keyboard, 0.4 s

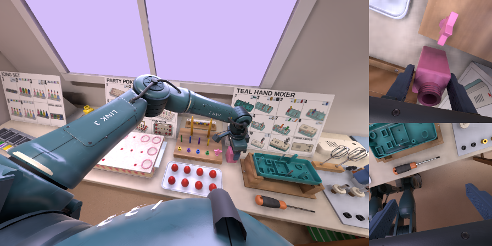R 416 246 92, 0 100 0, 97 0 -24, 110. L 226 478 321, 18 98 -1, 3 0 100, 52. Base. Head 14 43. Camera 538, 0 68 73, 100 0 0

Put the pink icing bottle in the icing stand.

L> r2 w1 x16
